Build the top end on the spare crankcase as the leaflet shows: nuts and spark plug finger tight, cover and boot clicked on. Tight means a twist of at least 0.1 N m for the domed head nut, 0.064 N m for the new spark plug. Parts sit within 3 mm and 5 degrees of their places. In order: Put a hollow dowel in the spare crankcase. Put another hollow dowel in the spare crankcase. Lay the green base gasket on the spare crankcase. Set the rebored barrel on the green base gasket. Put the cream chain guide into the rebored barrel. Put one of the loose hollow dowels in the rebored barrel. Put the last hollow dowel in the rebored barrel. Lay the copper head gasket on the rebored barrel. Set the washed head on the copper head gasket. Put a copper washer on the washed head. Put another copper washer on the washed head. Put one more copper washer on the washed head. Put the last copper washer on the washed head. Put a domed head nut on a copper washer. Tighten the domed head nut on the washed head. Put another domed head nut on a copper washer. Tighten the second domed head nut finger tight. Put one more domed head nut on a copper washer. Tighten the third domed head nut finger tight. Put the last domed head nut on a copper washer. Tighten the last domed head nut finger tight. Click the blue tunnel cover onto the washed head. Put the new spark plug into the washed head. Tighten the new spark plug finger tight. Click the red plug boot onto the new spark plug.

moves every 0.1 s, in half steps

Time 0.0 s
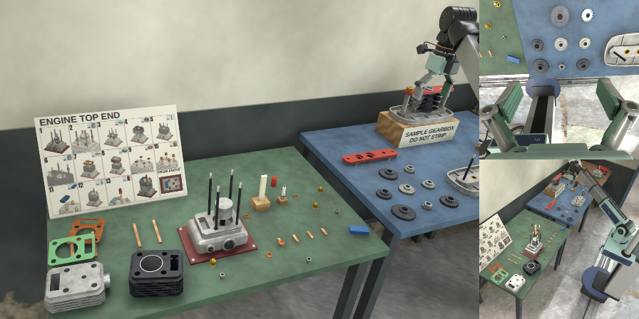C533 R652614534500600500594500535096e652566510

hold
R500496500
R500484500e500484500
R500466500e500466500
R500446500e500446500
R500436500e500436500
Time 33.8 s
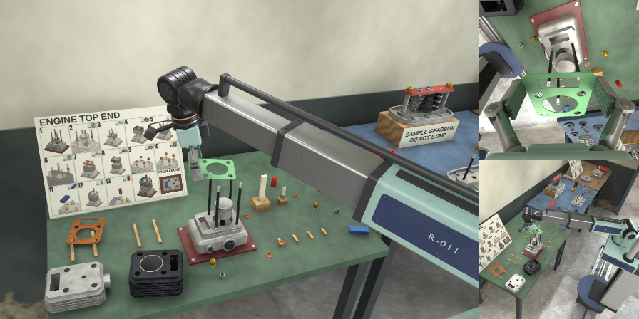C533 R485647470522598503485500599089e491593453

R541556508503452493500
R518534504502474495500
hold
hold
hold
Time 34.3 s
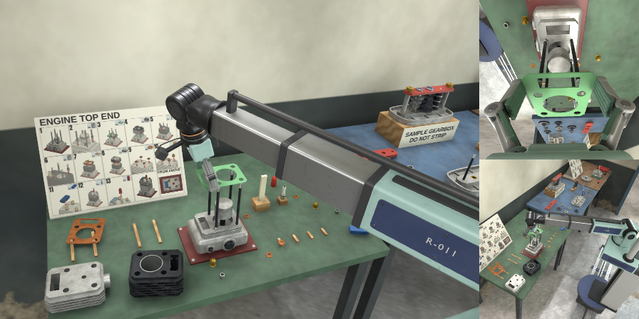C533 R490654471525596510465500593089e495600450

hold
R500504500499500502500
R500512500
R500532500
R500554500
R500572500
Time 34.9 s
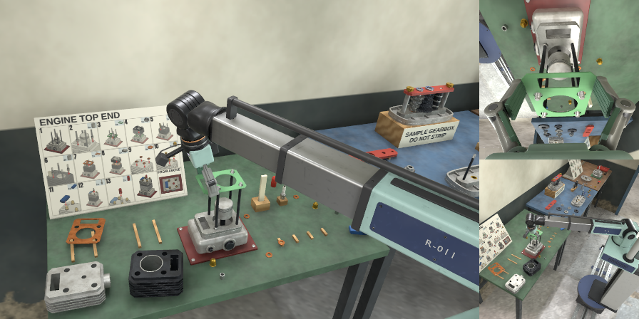C533 R490658471524597509464500593089e495604450

R500582500
R500584500
R498586499
R498586499
R500586500
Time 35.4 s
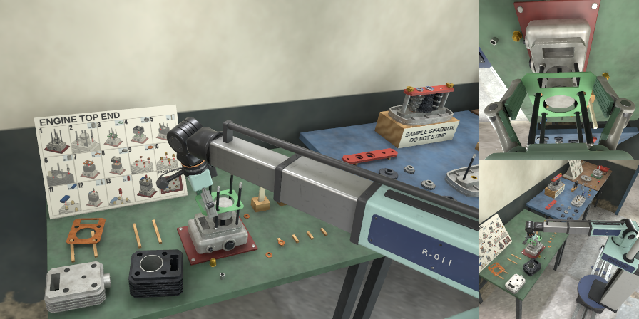C533 R489676471524597509465500594089e495619450

R500582500
R500576500
R500552500
R500528500
hold
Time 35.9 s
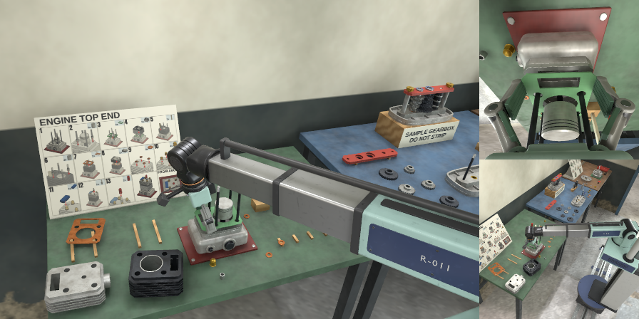C533 R489690471524597509464500593089e495631450

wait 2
R500502500
hold
R500508500
R500512500
hold
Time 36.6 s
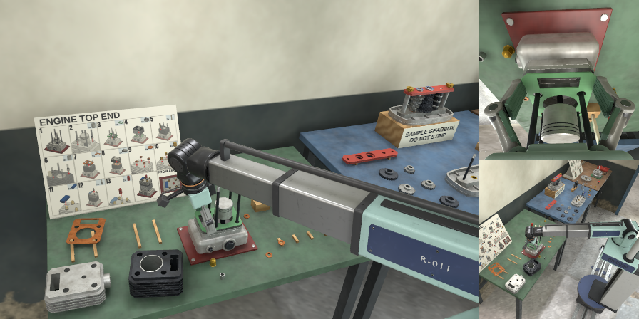C533 R489691471524597509465500593089e495632450

hold
R500502500499500502500
hold
hold
hold
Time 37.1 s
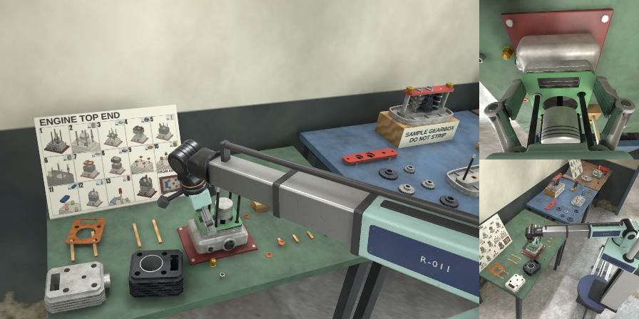C533 R490691471523597509464500593089e495632450

hold
R499500497
hold
R501502498
hold
R503502499499500502500
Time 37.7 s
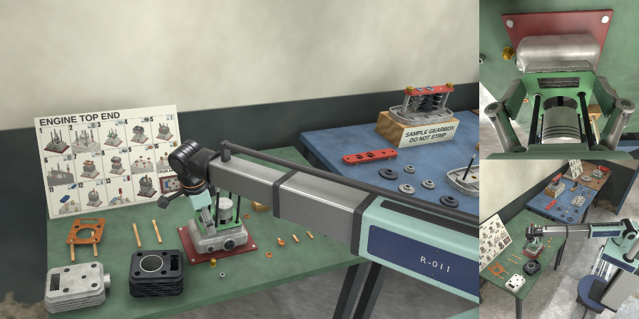C533 R489691471523597509464499593089e495632450

R504502502
hold
R501502503497500501500
hold
R497500501499500502500
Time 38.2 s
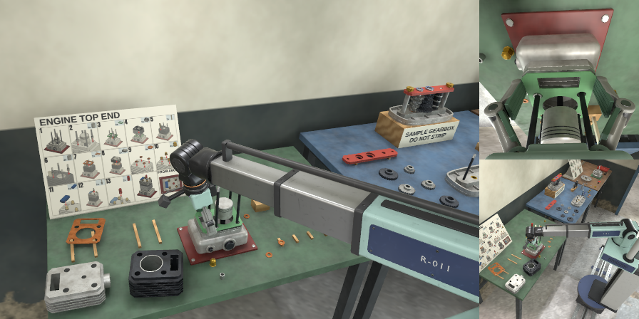C533 R490691471522597508464500593089e496632451

R497502501499500502500
R496502500
R496502500499500502500
R496502498499500502500
hold
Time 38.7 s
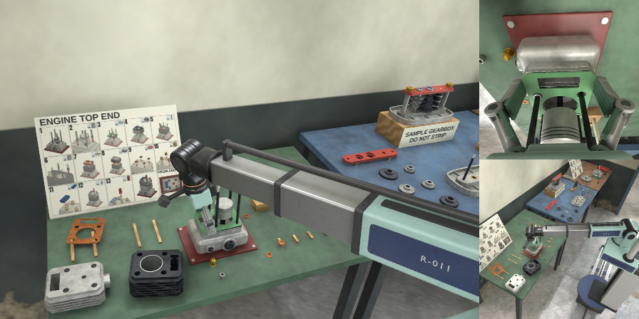C533 R489692471521598508464500593089e496632451

R501502498499500502500
R501500498499500502500
R502500501
hold
hold
hold
